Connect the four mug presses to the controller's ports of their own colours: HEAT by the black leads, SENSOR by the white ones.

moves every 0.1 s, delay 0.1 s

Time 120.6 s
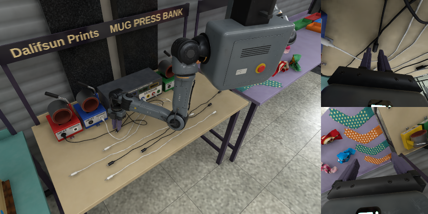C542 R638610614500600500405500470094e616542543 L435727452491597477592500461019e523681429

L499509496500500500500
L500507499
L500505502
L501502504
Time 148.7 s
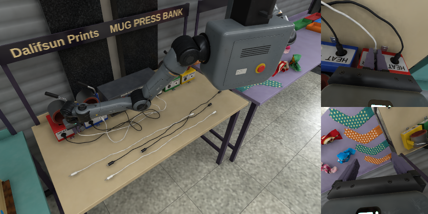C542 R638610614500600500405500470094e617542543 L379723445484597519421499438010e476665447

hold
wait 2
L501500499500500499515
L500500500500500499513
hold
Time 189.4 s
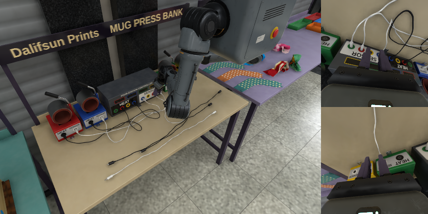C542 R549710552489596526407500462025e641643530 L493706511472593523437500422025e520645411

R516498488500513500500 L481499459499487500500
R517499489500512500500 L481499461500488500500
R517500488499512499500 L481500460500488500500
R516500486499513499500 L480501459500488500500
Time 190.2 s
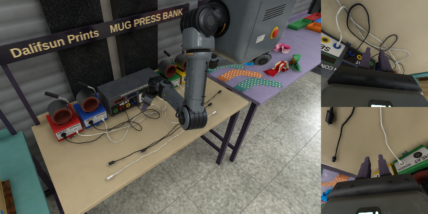C542 R563709541500596527400500500025e651642526 L475706474466593510472500404025e533639390

R514500489500513500500 L479502460500488500500e524497495
R513500488499513500500 L479501460500488500500
R513500487499512500500 L479500460500488500500
R513501488500512499500 L478501461500488501500
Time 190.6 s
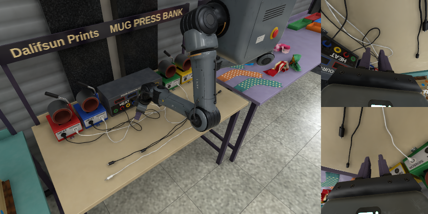C542 R569709535505597525402500520025e655642525 L466706456465594504490500401025e545638388

R513501488500513499500 L479502461500488501500
R512501487500513500500 L478501460499488500500
R513502487500512500500 L478501460499487500500
R513502487500512500500 L478502461500487500500
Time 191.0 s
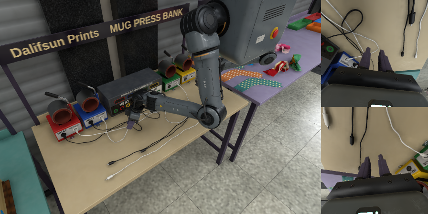C542 R575709529510597524408500539025e657641525 L456707438465594497509500400025e553639394

R513502487500513500500 L479502462500488500500
R512503486500513500500 L480503461500488500500
R511505485500512500500 L480503460500488500500
R512507486500512500500 L481503459500488500500
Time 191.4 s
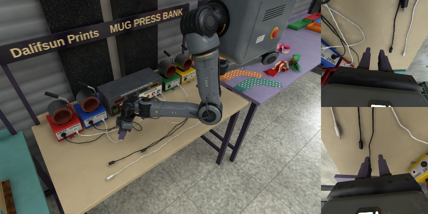C542 R580711523515597522417500556025e660640524 L447708420466594491527500404025e553642402

R513510486500513500500 L483505458499488501500
R512514486500513500500 L486512460499489501500
R511518486500512500500 L488520465500490500500
R508521490500509500500 L491525476500493500500
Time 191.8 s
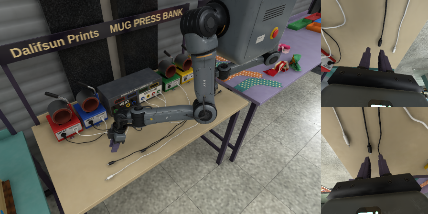C542 R586716517518597518430500571025e661640523 L440713402468594485544500410025e548644406

R504520494500505500500 L495527487499496500500
R502515496500502500500 L499522494
R500510498 L500515499e496499496
R500505500 L500507501
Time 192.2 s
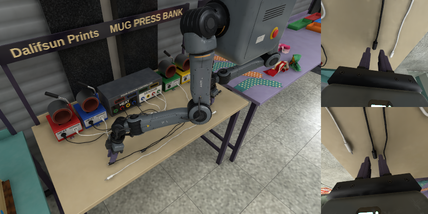C542 R587724514520596517435500576025e660641520 L438723397469594482549500413025e542645405

hold
hold
hold
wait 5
R500502501 L500502500
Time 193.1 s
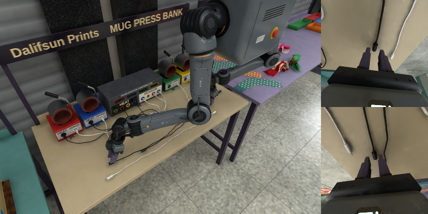C542 R587725514520597517435500576025e660641519 L438724397469593482549499413025e542644405

R500505501 L500505500
R500508500 L500508500
R500510501 L499510500
R501511501 L499511500
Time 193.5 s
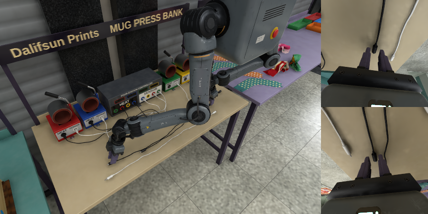C542 R587727514520597517435500576025e660642518 L438727397469593482549499413025e541644405

R501510501500501500500 L499510499
R501508501 L500508499500499500500
R500505501 L499505500
hold
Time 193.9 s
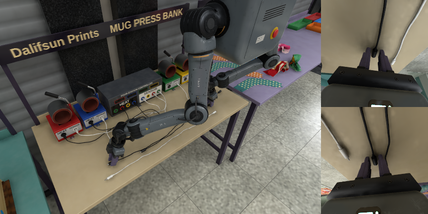C542 R588731515520596517436500577025e659642517 L438731397469594482549500413025e539645405

R500501500
R500500499500500500475 L500500499500500500475
R500500500
L500500500
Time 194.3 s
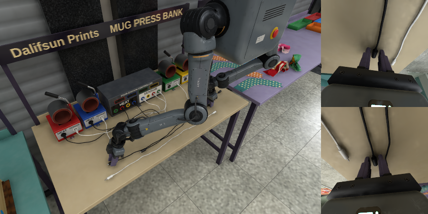C542 R588732515520596517436500577025e658642517 L438731397469593482549499413025e539645405

hold
hold
hold
hold
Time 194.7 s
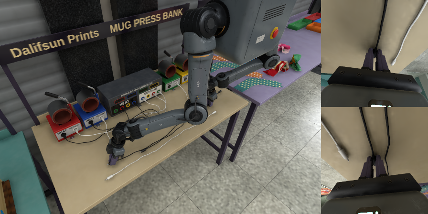C542 R588732515520596517436500577013e658642517 L438731397469593482549500413013e539645405

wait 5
R499495499 L501496501
R497490499500499500500 L502491503
R494484500500498500500 L503485505500502500500
R491478500500497500500 L503480509500503500500
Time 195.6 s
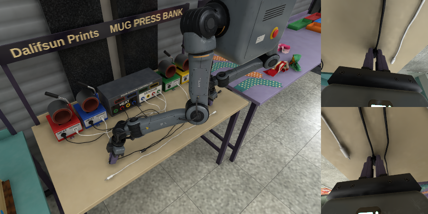C542 R587729515520596517435500576013e659642517 L438728398469593482549500413013e540645405

R485476502500493500500 L504477515500505500500
R480477504500490500500 L505478521500507500500
R477480505500487500500 L505481525500510500500
R476485505500485500500 L505484528501512500500
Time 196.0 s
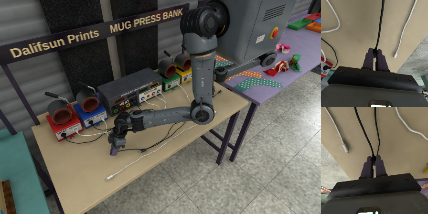C542 R580718516517597519426500567013e656642522 L440719405467593485541500409013e545644405

R477490506500485500500 L504488530501513500500
R477494507499485500500 L503490532500514500500
R478497508500485500500 L503492533500514500500e500498495
R479498507500485500500 L503495533500515500500
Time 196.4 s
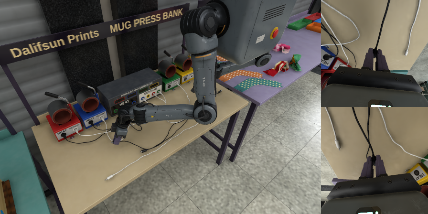C542 R569714519513597523412500548013e650643524 L442713419465593492521500402013e548644405

R479498508500484500500 L503498531500515500500
R480498509500485500500 L503499530500515499500
R480499509500485500500 L502500530500515500500
R480500509499485501500 L501500529500515500500
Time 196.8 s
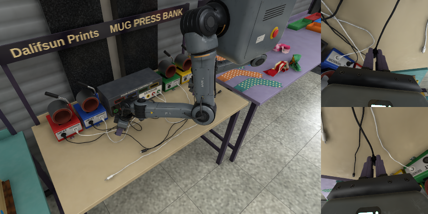C542 R560714523507596525403500526013e644644525 L443712433465594500498499400013e547643403

R481501509499485501500 L501501527500515500500
R481502510500484500500 L500501526501515500500
R481503511500484500500 L498502525501515500500
R481503511500485500500 L498503524500515500500
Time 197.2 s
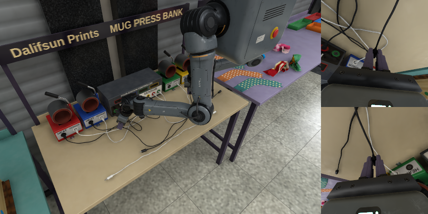C542 R552714527501597526400500502013e640644526 L443713445465593509475500403013e544644404

R483504511500485500500e488499506 L498504523500515500500
R484504512500485500500 L498505523500515500500
R484504512500485501500 L498506524500515499500
R484505511499485501500 L497507522500515499500
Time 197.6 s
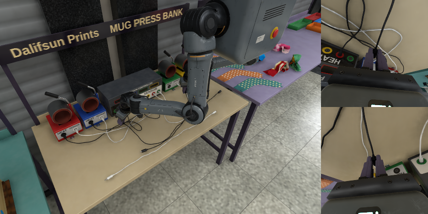C542 R544716532495597525402500478013e634644528 L442715456468593516453499412013e538645406

R483506513500484500500 L496507521500515500500
R482507513500484500500 L496506522501515500500
R482507513500485500500 L496506523501515500500
R482506513500485500500 L496507524500514500500
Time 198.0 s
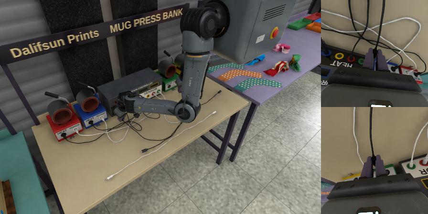C542 R536719538489597523410500456013e629643531 L441718466473593524434500425013e531645409

R481508516500486500500 L493509525500513500500
R480509518500489500500 L490510526500511500500
R481507519500494500500 L488508523500506500500
R485504519 L488505520
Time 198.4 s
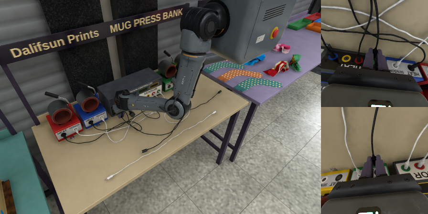C542 R527723545485597521420500440013e621641535 L437722477478594528421500439013e521645413

R490502514e487495506 L491502514
R494501509 L494500508
R497501504 L497500503
hold
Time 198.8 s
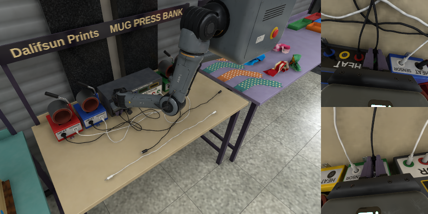C542 R523724551485597521421500439013e614639537 L433723483478594528421500439013e515645418

hold
hold
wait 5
R499499501 L500501501
R499498502499499500500 L499502502
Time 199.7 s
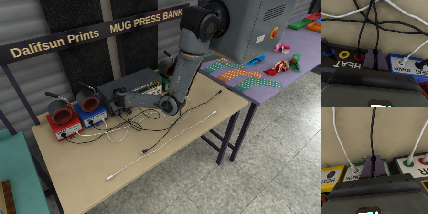C542 R523724551485597521421500439013e614638537 L433723483478593528421500439013e515645418

R498498503 L498502502
R498499503 L499501502
L499500501
hold
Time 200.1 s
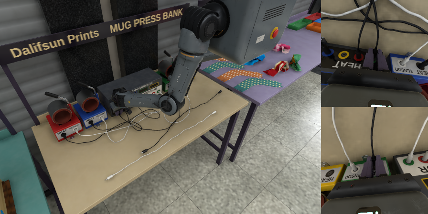C542 R523723552484597520421500439013e613638537 L433723484478594528421500439013e514645419

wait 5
L500499501
hold
L499499501
L498500502499500499500
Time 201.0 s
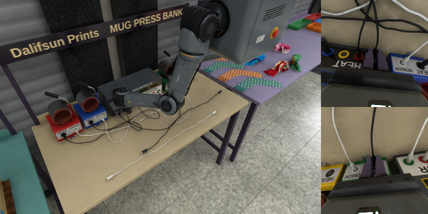C542 R523723552484597520421500439013e613638537 L433723484478593528421500439013e514645419

L497500502
L498500503500500500500
L499500502
hold
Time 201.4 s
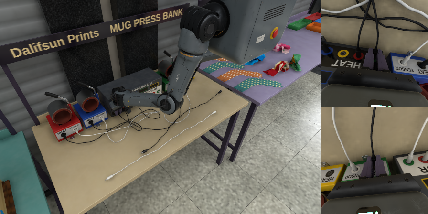C542 R523723552484597520421500439013e613638537 L432723485479594527421500439013e513645420

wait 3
L498499503
L497498504
L496498505
R499500501 L496497506
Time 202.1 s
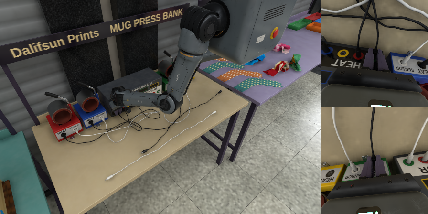C542 R523723552484597520421500439013e613638537 L432723485479594527421500439013e512645421

L496497506
L495497507
L494497508
L493497509
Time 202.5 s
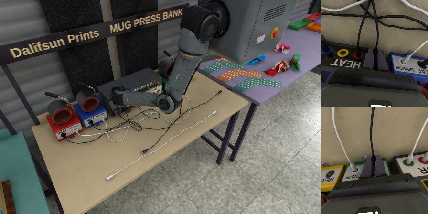C542 R523724552484597519421500439013e613638537 L432723485480594526421500439013e511644422

L493497509
L494496508
L494496509
L493495510
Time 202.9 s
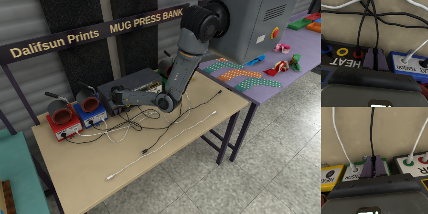C542 R523724551485597519421500439013e613638537 L431723486480595525421500439013e510644423

hold
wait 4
L494496507
L496497505
L498499502
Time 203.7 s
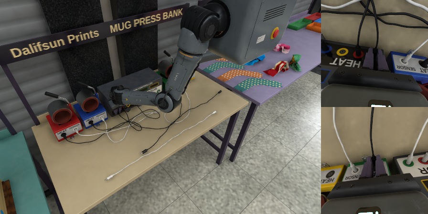C542 R523724551485597519421500439013e613638537 L431723486480595525421500439013e510644423

L500500500
L501501499
L502502498
hold
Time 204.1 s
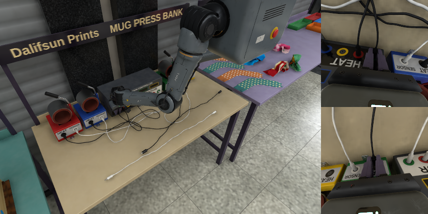C542 R522723552484597520421500439013e613638537 L431723486479594527421500439013e511644421

hold
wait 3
L501501498499500499514
L501501499499500499512
hold
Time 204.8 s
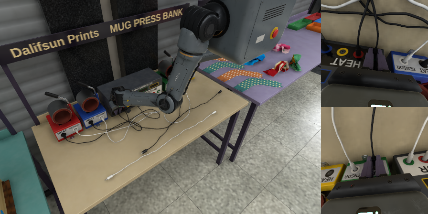C542 R522723552484597520421500439013e613638537 L431723486478594528421500439013e512644421

L500501499500500500500
hold
L500500500
hold
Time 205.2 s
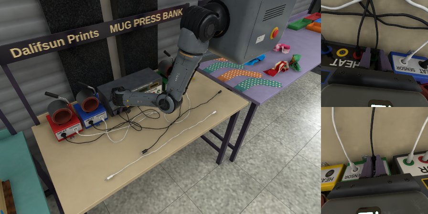C542 R523723552484597520421500439013e613638537 L431724486479594528421500439025e512644421

hold
hold
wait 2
R500501501501501500500
R499501502
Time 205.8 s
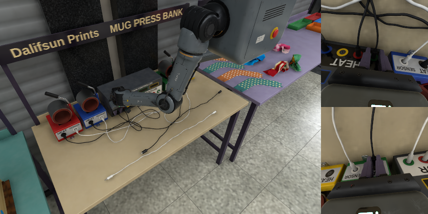C542 R523723552484597520421500439013e613638537 L431723486479594528421500439025e512644421

R498500503
R498499503
R498500503
R499500503
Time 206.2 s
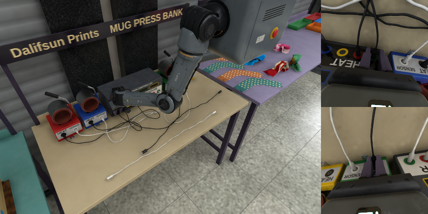C542 R522724553485597520421500439013e612638537 L431723486479594528421500439025e512644421

hold
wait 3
R499499503
R498498504
R496498505
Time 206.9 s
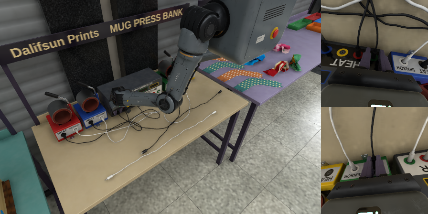C542 R522723553485597520421500439013e612638538 L431723486479594528421500439025e512644421

R496498506
R495498506
R495498507
R495498508
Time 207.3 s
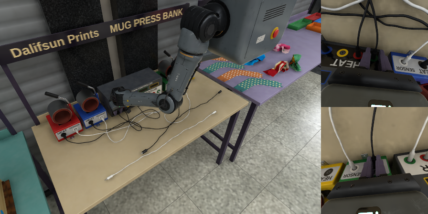C542 R521723554485597520421500439013e611637537 L431724485479594527421500439025e512644421

R494498508
R494497509
R494497509
R494496510
